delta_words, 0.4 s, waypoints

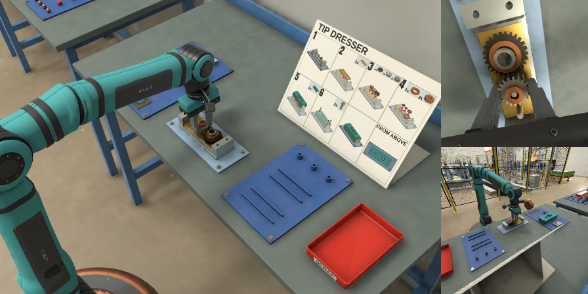R -121 963 1014, 0 100 0, -79 0 -61, 37. Camera 1018, -5 72 69, 100 7 0

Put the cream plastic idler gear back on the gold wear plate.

R down 11 tipaway 0 close 12
